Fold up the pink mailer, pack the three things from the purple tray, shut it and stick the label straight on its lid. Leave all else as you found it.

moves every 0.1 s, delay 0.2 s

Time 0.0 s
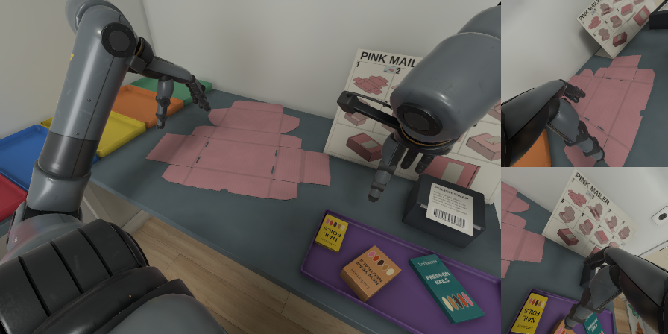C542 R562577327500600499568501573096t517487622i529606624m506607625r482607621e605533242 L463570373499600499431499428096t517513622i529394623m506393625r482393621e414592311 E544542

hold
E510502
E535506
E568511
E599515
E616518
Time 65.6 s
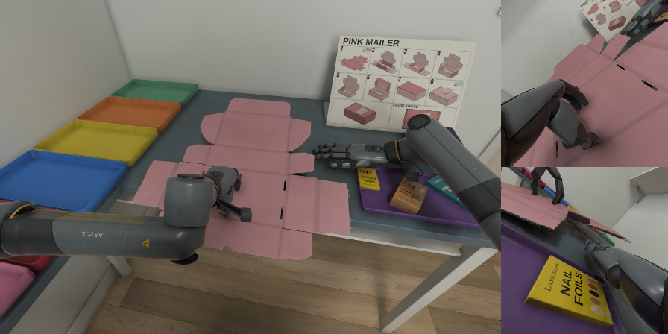C541 R569628385470594514414467539028t558603574i533643597m506653602r478645597e599581287 L490613348505597524482525405058t516492623i527418625m506417624r484416621e394570292 E509541

R474500513
R475500512500499500500
R477500511
R478500510
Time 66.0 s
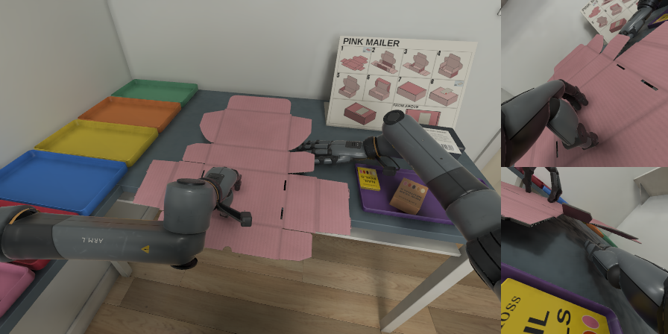C541 R558629391469594513413467537028t558603574i533643597m506653602r478645597e590580293 L490614348505596526482526405058t516492623i527418625m506417624r484416621e394570292 E509541

R479501509
R480501509
R481501508
R482500507
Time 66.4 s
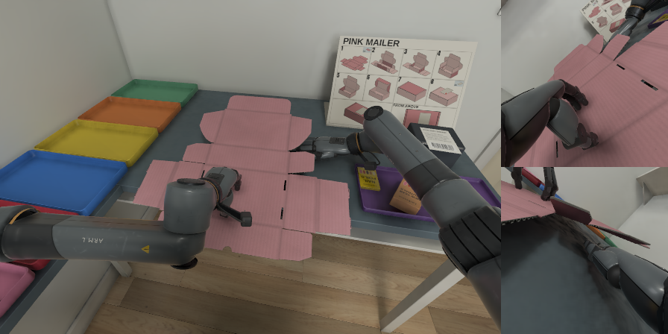C541 R548629395469594513413467536028t558603574i533643597m506653602r478645597e582578297 L490614348505596526482526405058t516492623i527418625m506417624r484416621e394570292 E509541

R489501504
R497500502
hold
hold
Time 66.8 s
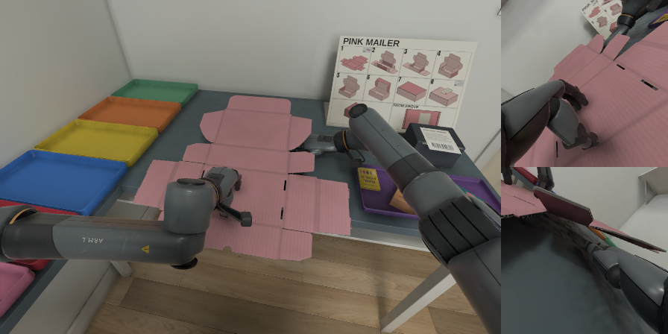C541 R542629397469594513413467536028t558603574i533643597m506653602r478645597e578577299 L490614348505596526482526405058t516492623i527418625m506417624r484416621e394570292 E509541

R499500501 L500503502498500500500
R499500502 L500503502496500501500
R499500503 L500503503495500501500
R499500503 L500504503494499501500
R498499503 L500504503493499502500
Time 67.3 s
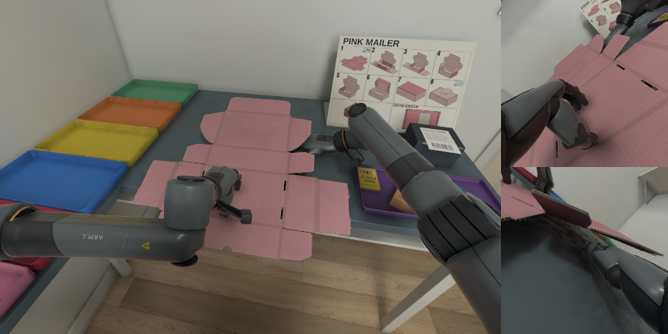C541 R542629397469594513413467536028t558603574i533643597m506653602r478645597e577576300 L490613349504597522481522404058t516492623i527418625m506417624r484416621e394569293 E509541

R499499504 L500505503493500502500
R499499505 L500506503493500502500
R498498504 L500507503493500502500
R497499502500499500500 L500508503493500502500
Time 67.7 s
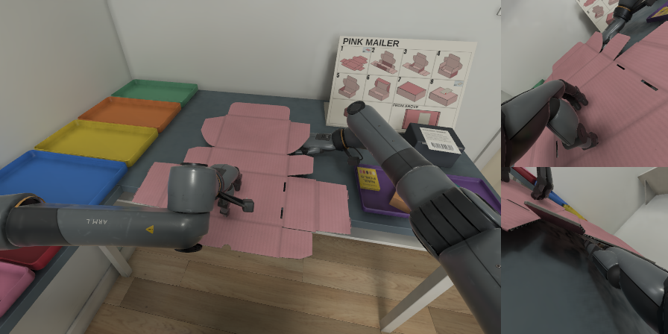C541 R541628399469594513413466536028t558603574i533643597m506653602r478645597e571572303 L490613349503599513481513403058t516492623i527418624m506417624r484416621e395568296 E509541

R499499502i500500499e496506499 L500508502492500502500e504496504
R500496502e501510498 L500509502493500501500e504496505
R502494501499500498500i500501498e505508497 L500509502493500501500
R501491500499499498500e508506496
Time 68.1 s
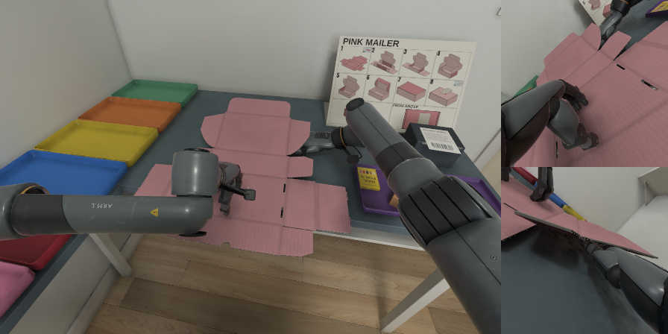C541 R540627399469594513413466535028t558603574i533642598m506653602r478645597e570572303 L490613350501600504481504402058t516492623i527418624m506417624r484416621e397565298 E509541

R500491498499499499500t499501500i500501500e509507496
R499490497499498499500i500501500e509506496 Li500496500m500498501
R498488497500497499500t500501500 Lm500497501
R498490496499497499500 Li500494501
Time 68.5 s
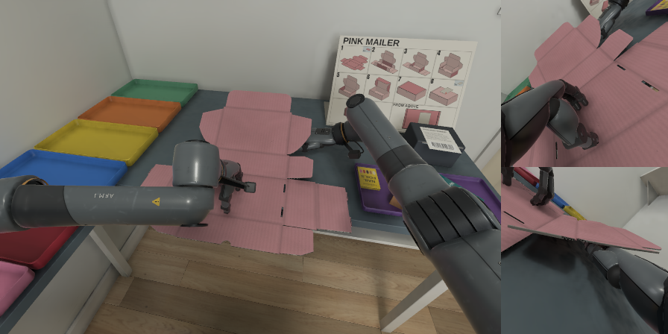C541 R541624398471595512411469534029t558603574i533644596m506653602r478645597e573576301 L490613350501600501481501402056t517491623i527420624m506418624r484416621e397565298 E509541

R498489496499498499500t501500500i500501499 Lm500496501
R499489495499498499500i500499500 Li501493501m500496502
R499489495499497498500t501500500i500499500 Lm500496502
R499490495499497498500i500500499 Li501493501m500496502
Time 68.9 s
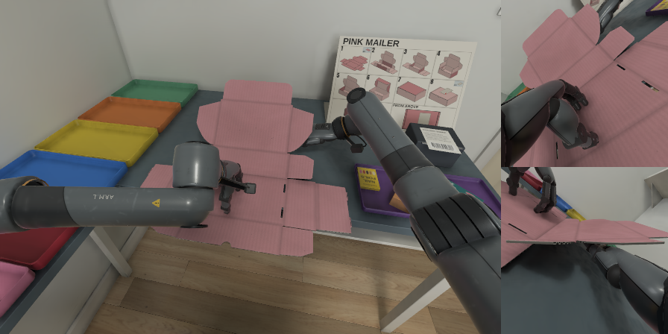C541 R540619396473596511409471531029t559603574i533644596m506653602r478645597e576577300 L490613350501600501481502402056t517491623i527419624m506417624r484416621e397565298 E509541

R498491494499497499500t502499499i500501500 Li501493501m500496502
R499493493499498500500 Li501493501m500495502
R499494493499498500500i500499501 Li501493500
R499495494499498500500 Lt500499501i501493500m500495501
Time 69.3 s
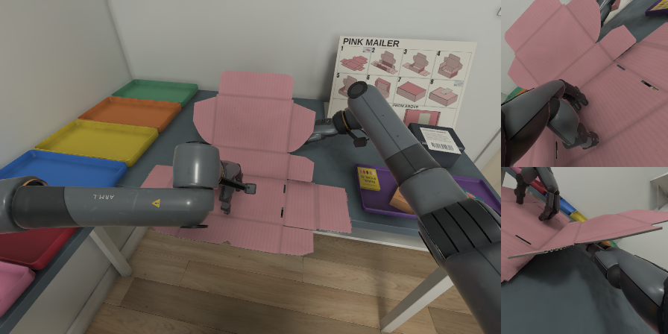C541 R540614393476597509407474528028t557604574i533644595m506653602r478645597e579579299 L490613350501600501481501402057t517491623i527417625m506417625r484416621e397565298 E509541

R499495495499498500500t505499500 Li501494499
R499497497t505499500 L499510500
Rt504499500 Li500497499m500494501
hold
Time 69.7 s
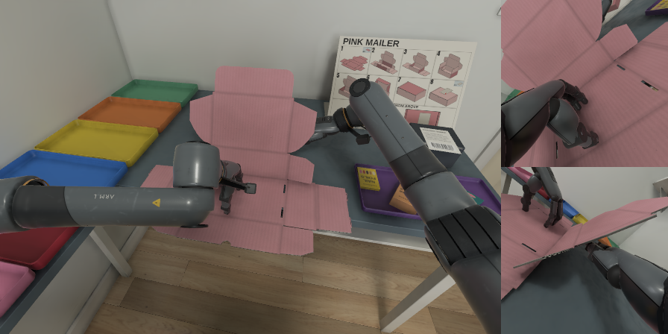C541 R539612390476597507407475526027t557604574i533642596m506653602r478645597e581580298 L490613350501600501481501402059t517491624i527413625m506417624r484416621e397565298 E509541

Li500501500
hold
R500499498500499500500 Li500502500m500494502
R499497495500498500500 Li500503500
R499496494t504498500 Lt500499499m500493502
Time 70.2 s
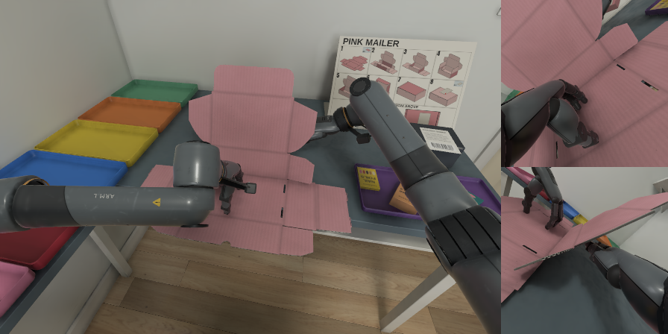C541 R539612390476597507407475526027t557604574i533642596m506653602r478645597e581580297 L490613350501600501481501402060t517491624i527412624m506417624r484416621e397565298 E509541

R498495493501498500500 Li500504500
R498495492500497501500
R497496491500497501500t503499500 Li500505501m500492503
R497497491500497500500
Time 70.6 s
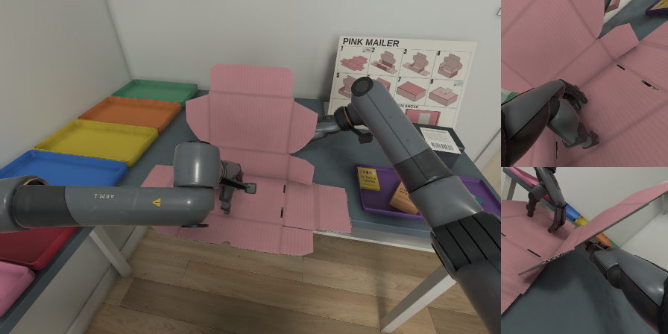C541 R538610387477597507406476524028t557603574i533642596m506653602r478645597e584582296 L490613350501600501481501402059t517491623i527414624m506417624r484416621e397565298 E509541

R497497490500497500500t503499500 Lt500498500
R497498489 Li500503500m500491502
R497499489500498500500
R497499489 Lt500498501
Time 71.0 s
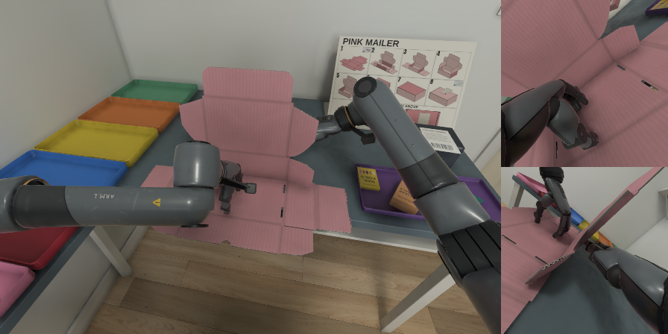C541 R537608382476597506405475520028t557603574i533642596m506653602r478645597e587585293 L490613350501600501481501402058t517491623i527416625m506417625r484416621e397565298 E509541

R497499489500498501500
R497500489
R498501490499499500500t503499500 Lm500491502
R498502490t503499500
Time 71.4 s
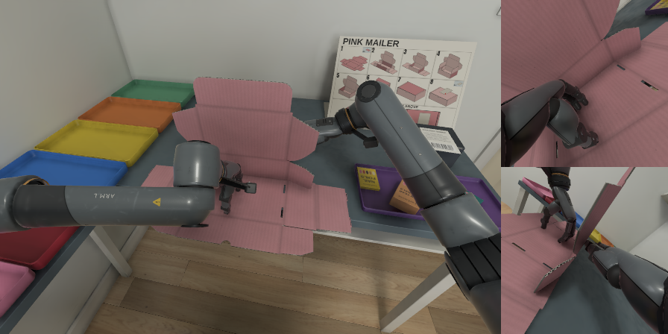C541 R536607377475597506405475518028t557603574i533642596m506653602r478645597e589588290 L490613350501600501481501402057t517490624i527418625m506417625r484416621e397565298 E509541

R498503491500499500500 Li500500499
R498504491t506498500 Lm500490501
R498504492 Li500499500
R499504496t509497499
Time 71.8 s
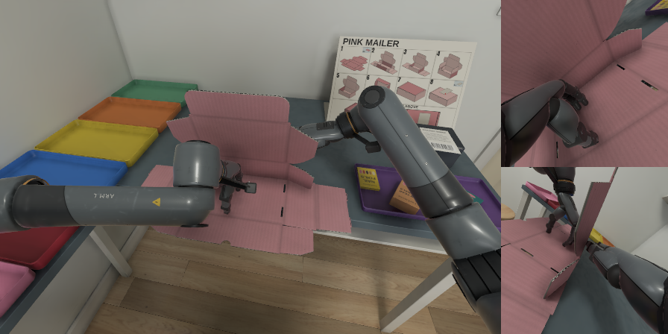C541 R535607372475597505405475518026t553605574i533642596m506653602r478645597e591591287 L490613350501600501481501402057t517490624i527418624m506417625r484416621e397565298 E509541

Rt510497499 Li500498501
R500504501t513496499
hold
Rt513495500 Li500497500
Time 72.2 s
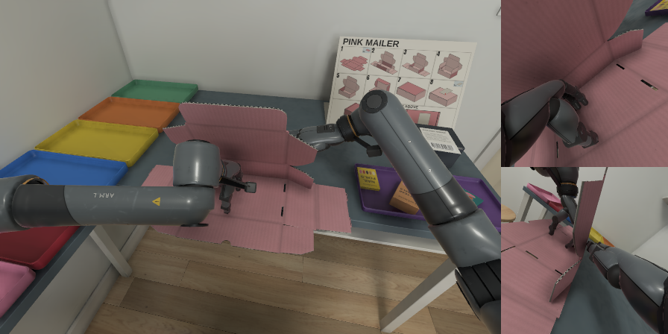C541 R535607371475597505405475519026t553605574i533642596m506653602r478645597e592592286 L490613350501600501481501402057t517490624i527418625m506414625r484416621e397564298 E509541

Lm500494501
Rt512495500 Lt500499499i500496500
R500502506t512494499 Lm500495501
R500501511
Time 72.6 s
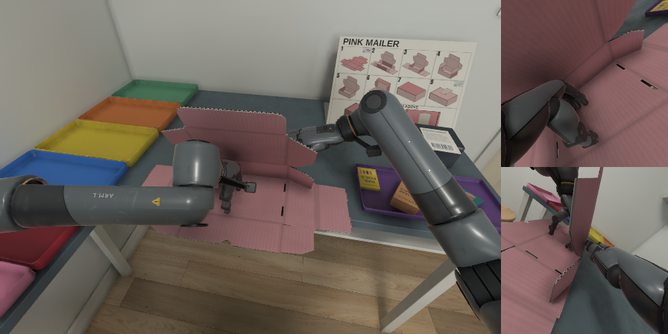C541 R535607371475597504405475519027t555604574i533642596m506653602r478645597e592592287 L490613350501600501481501402058t517490624i527418625m506413625r484416621e397564298 E509541

R501501514 Li500496500m500496502
R503501515t508497500 Li500495500m500497501
R505501516t508497500 Lt500499501m500497502
R507502516t507498500 Li500501500m500497502
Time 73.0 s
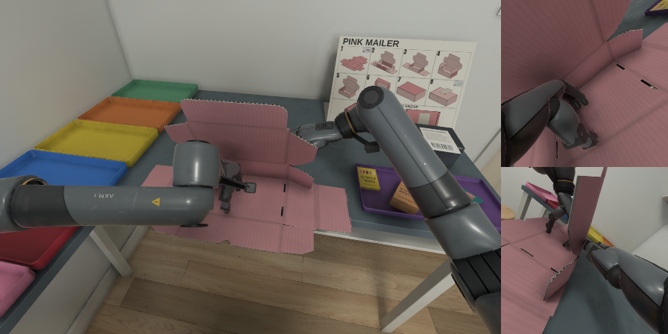C541 R535607375475597504405475518030t561601573i533642596m506653602r478645597e589588290 L490613350501600501481501402060t517491623i527415625m506413625r484416621e397565298 E509541

R508503516501500500500t506498500 Lm500498502
R510504516501501500500t503499500 Li500503500
R511505515501502499500t501499500 Lm500498501
R510505514t499500500
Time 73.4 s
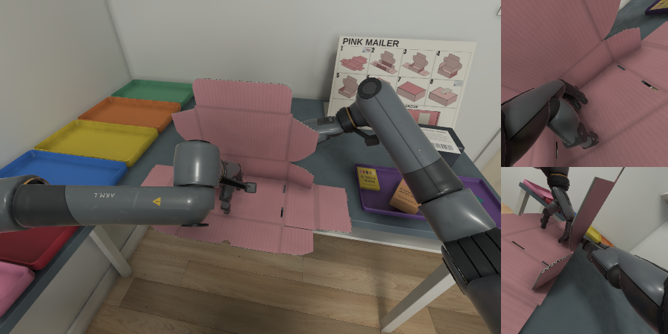C541 R538607381475597505405475518031t566600574i533642596m506653602r478645597e586584294 L490613350501600500481500402060t517491624i527415625m506414625r484416621e397565298 E509541

R511505512500501500500t499500500 Lm500499501
R512506510500502500500t497502500
R512506508t497502500
R511505506500501500500t497501500 Lm500500501
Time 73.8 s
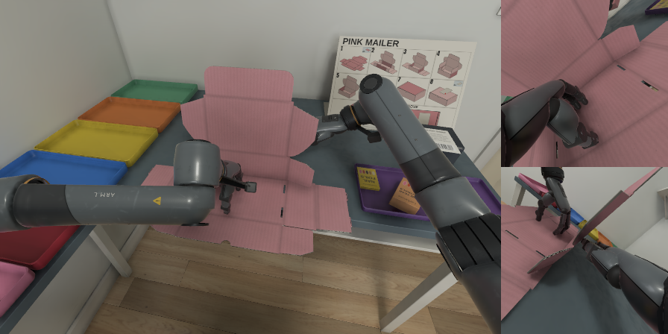C541 R543609386476597505405475521031t564600574i533642596m506653602r478645597e584580296 L490613350501600500481500402059t517491624i527416625m506414625r484416621e397564298 E509541

R507503504500501500500t495501500
R502502502t495501500 Lt500498500
Rt496501500
Rt501500500 Lm500501500
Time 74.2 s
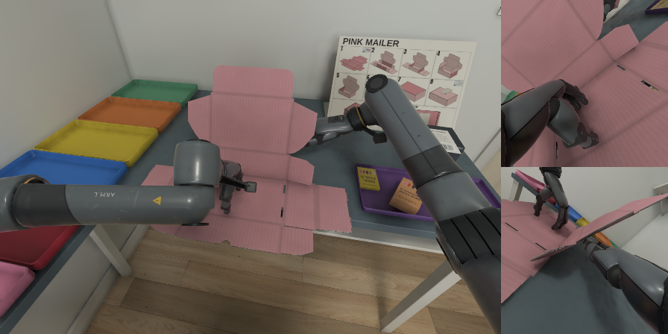C541 R547611388476597506406475522029t558603574i533642596m506653602r478645597e584579297 L490613350500600500481500402059t517491624i527416625m506414625r484416621e397564298 E509541

Rt501500500
Rt500501500
Lt501497500m500502501
R500502502t497501500
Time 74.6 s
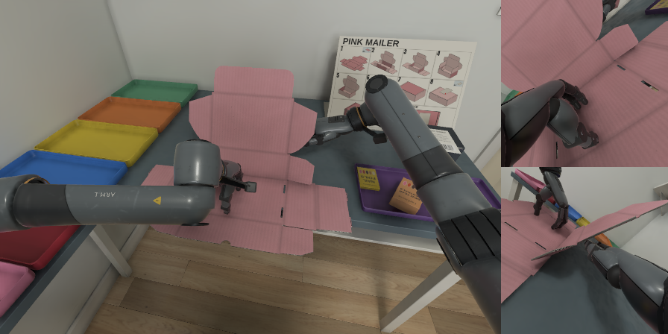C541 R547611388476597506406475522028t557603574i533642596m506653602r478645597e584579297 L490613350501600500481500402059t517491624i527416625m506414624r484416621e397564298 E509541

hold
hold
Rt498500500 Lm500503501
Rt498501500
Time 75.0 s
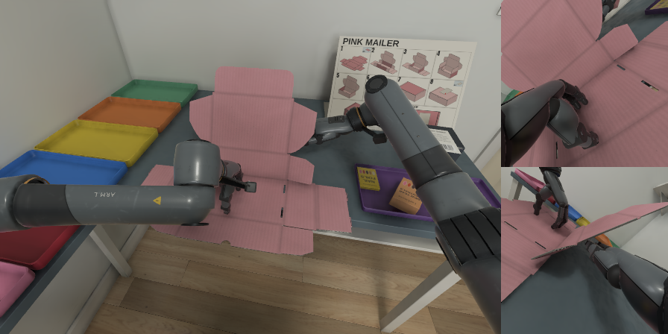C541 R547611388476597506406475522027t554605574i533642596m506653602r478645597e584579297 L490613350501600500481500402059t517491623i527416625m506414624r484416621e397564298 E509541

R498502503t498501500 Lt500496500
R496504507500501500500 Lm500504501
R494506510500502500500
R494508511500503501500t501499500
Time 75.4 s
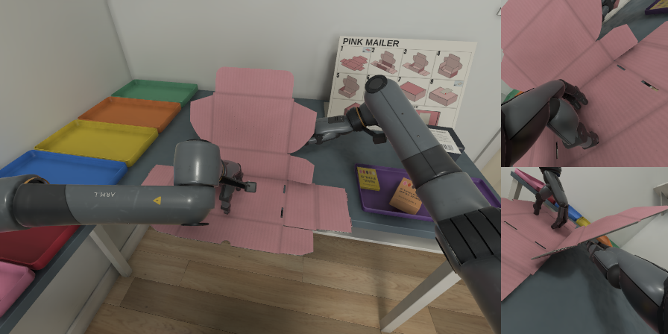C541 R546611389476597506406475523026t552605574i533642596m506653602r478645597e582578298 L490613350500600500481500402059t517491623i527416625m506414625r484416621e397564298 E509541

R494509512501503501500
R494510512501503501500t505499500
R494510511501503501500t505499500 Lt501495500m500505500
R494512511500503502500t504499500
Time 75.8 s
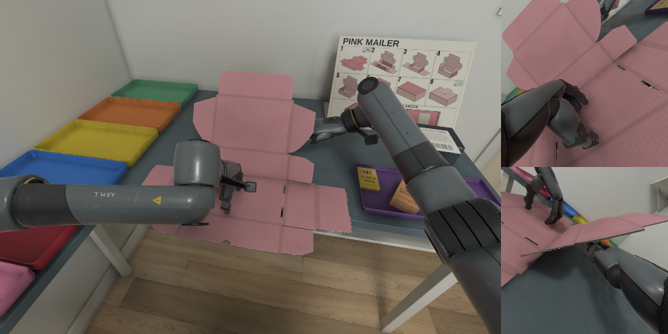C541 R543614393475596508407474526027t552605574i533642596m506653602r478645597e577576300 L490613350500600500481500402059t517491623i527416625m506415625r484416621e397564298 E509541

R494512510500503502500t502499500
R495511508501503501500
R498509506501502501500 Lt500494501m500505500
L499510499
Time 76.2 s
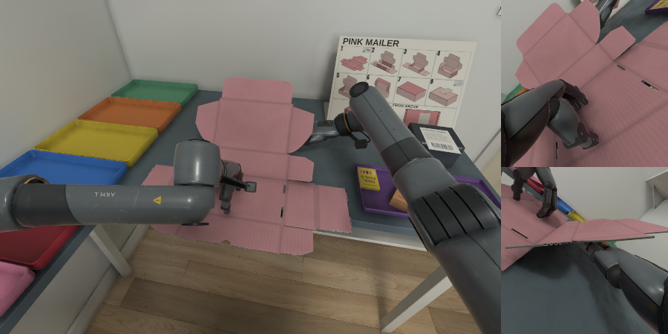C541 R541619397472596509409471530028t557604574i533642596m506653602r478645597e572572302 L490613350501600500481500402059t517492623i527416625m506415625r484416621e397564298 E509541

R499501502 Lm500506500
hold
hold
L499500499499499501500t500502500i501493500m500498501r499493500
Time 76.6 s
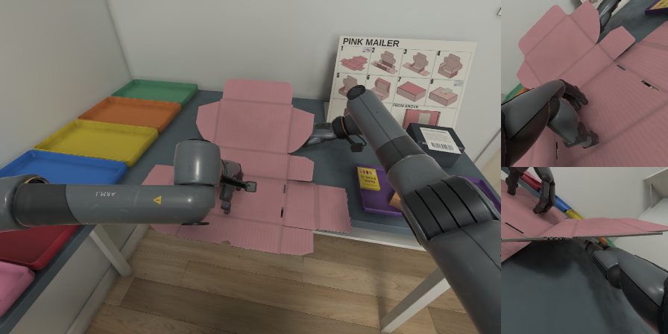C541 R540620398472595510410470531028t558603574i533642596m506653602r478645597e570570303 L490613351500600500481500402059t517491624i527416625m506415624r484416621e397564298 E509541

L498491500t501509500i501488500m500490501r499488500
L495487502500503500500t500519499i502483500m500481500r499487500
L490488502500506500500t500520498i501485499m500480499r499484500
L481491504500508500500
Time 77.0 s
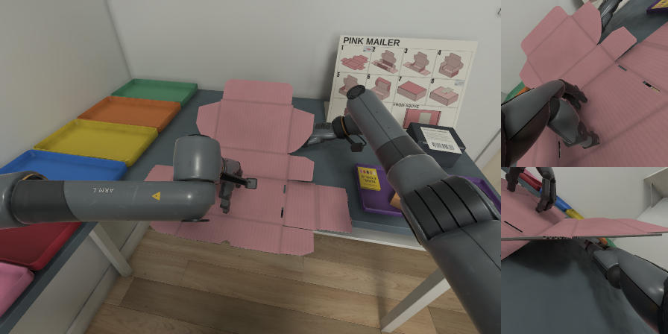C541 R540621398472595510410470531028t558603574i533642596m506653602r478645597e570570302 L489610350500600498480498402077t517499624i528404625m506407626r483405621e396562297 E509541

L472493508500508499500
L464495512500509499500i500499500
L459495514500509500500
L460496513500509500500
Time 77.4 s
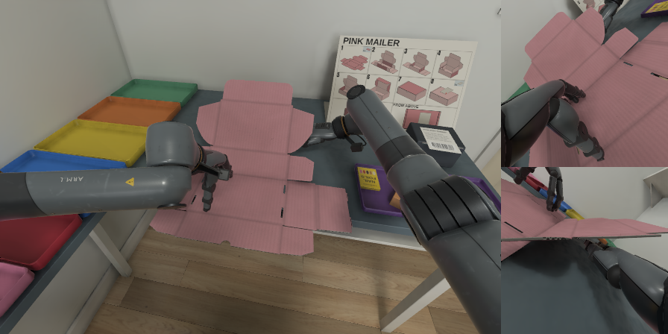C541 R540621398472595510410470531028t558603574i533642596m506653602r478645597e570570303 L478607353500600499467499405096t517512622i529395624m506394624r482394621e388555287 E509541

L462498512500509500500
L463499514500509500500
L465501514500510500500
L466502515500509500500
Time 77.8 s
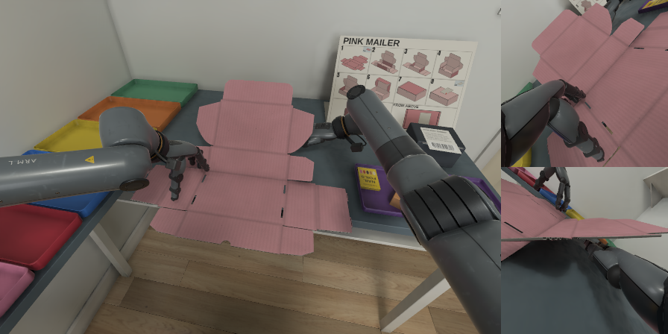C541 R540620398472595510410470531028t558603574i533642596m506653602r478645597e570570303 L460606359500600499454499411096t517512622i529396624m506394624r482394621e383546276 E509541

L468503516500509500500
L471503513500509500500
L473503511500508501500
L475507509500507501500
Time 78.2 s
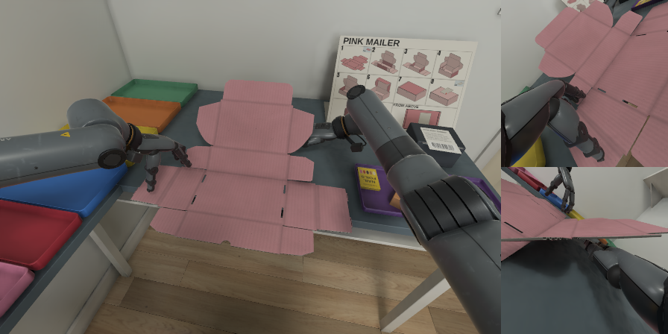C541 R540621398472595510410470531028t558603574i533642596m506653602r478645597e570570303 L446607365500600499442499418096t517512622i529396624m506394624r482394621e383543273 E509541

L480512508500506500500
L488518505500504500500
L495520503
L499513501
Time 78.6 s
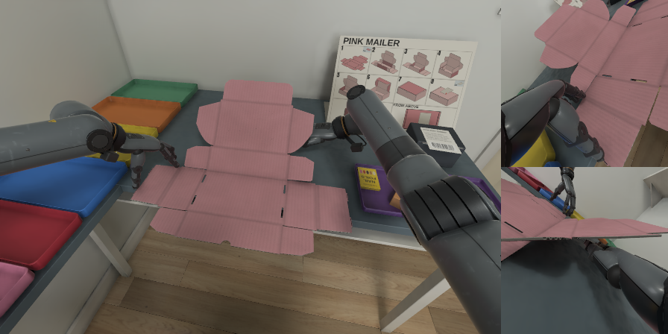C541 R540621398472595510410470531028t558603574i533642596m506653602r478645597e570570303 L438612369500600498435499424096t517512622i529396624m506394624r482394621e383545274 E509541

L498509499
hold
hold
R499498500500500499500 Lm500499501
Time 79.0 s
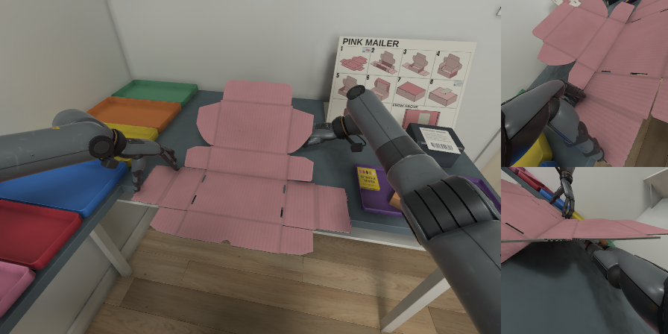C541 R540620398472595510410470531028t558603574i533642596m506653602r478645597e570570303 L437614370500600501435501424096t517512622i529396624m506394624r482394621e382546274 E509541

R498494497499499498500
R498493496 Lm500499502
R496492495499499499500t499500500
R496491495499499498500t499501500
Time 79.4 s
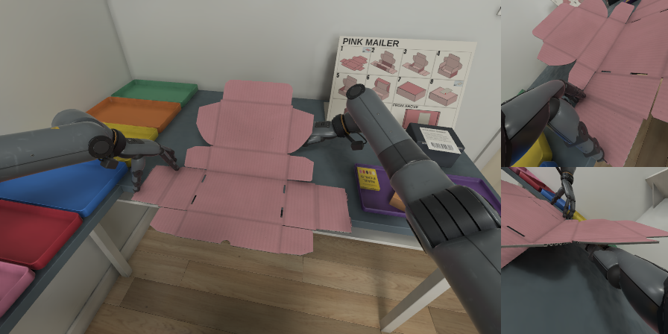C541 R540618397473596510409472531028t558603574i533642596m506653602r478645597e573575301 L437614370501600501435501424096t517512622i529396624m506394624r482394621e382546274 E509541

R496491495499498498500t501500500
R496492494500497499500t501500500
R495492493500497500500
R494492493499497500500e508502497
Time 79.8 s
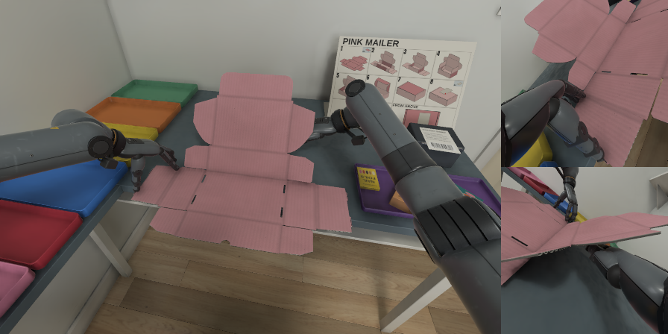C541 R538614394476597509408474528028t557604574i533642596m506653602r478645597e577578299 L437614370501600501435502424096t517512622i529396624m506394625r482394621e382546274 E509541

R493493493499497499500e507501497 Le501500504
R493494492499497499500 Lm500498500
R493495490499497500500
R493494489500497500500 Li500498499
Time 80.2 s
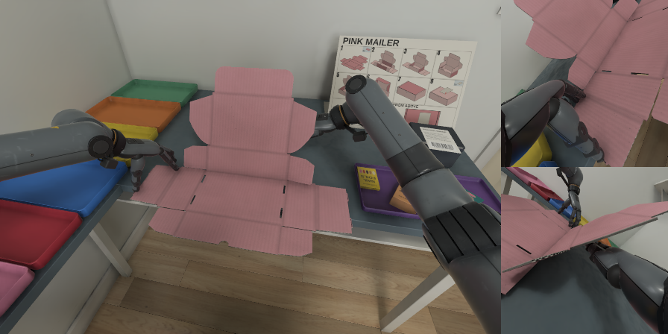C541 R536610390476597507406475524028t557604574i533642596m506653602r478645597e580579298 L437614370500600500435500424096t517513622i529396624m506393625r482394621e383545274 E509541

R493495490500497500500
R493496490500497500500t501499500 Lt501499500i500497499
R493498488500497500500
R493499487
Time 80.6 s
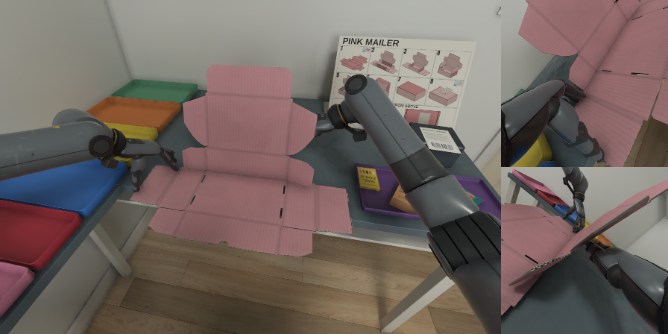C541 R533608385476597506405475520028t557604574i533642596m506653602r478645597e582582296 L437614370500600500435500424096t517513622i529396624m506393625r482394621e383545275 E509541

R493500487500498501500t501500500 Lt501498500i500497499
R494500488 Lm500501500
R495501488499499500500 Lt501498500
R496502487t503499500 Lt501499500i500501500
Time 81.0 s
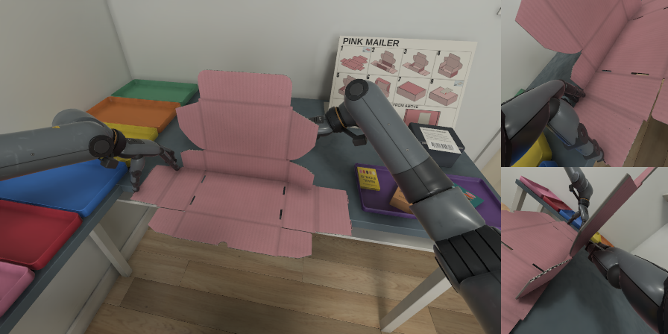C541 R530607378475597506405475518027t556604574i533642596m506653602r478645597e585587293 L437614370500600500435500424096t516512621i529393623m506392624r482394621e383545275 E509541

R496504487 Li500503501
R496504488t504499500 Lt501494502i500506502m500503501
R496505489t504499500 Lt501487503i499509503m500505501
R497505490500499499500t504499500 Lt501482504i499511503m500507501
